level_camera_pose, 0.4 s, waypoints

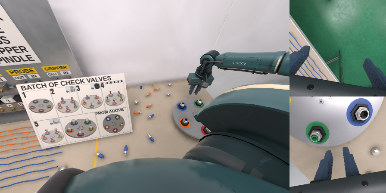R 280 426 467, -1 100 8, -100 -1 1, 22. L -467 270 -149, 0 100 0, -51 0 -86, 110. Base. Head -34 45. Camera 535, 0 70 71, 100 0 0
R570607367499600508400499501022 L383567213500600500449500414110 B500500500 E500500

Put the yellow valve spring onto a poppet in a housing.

R539611390496596529401499488022
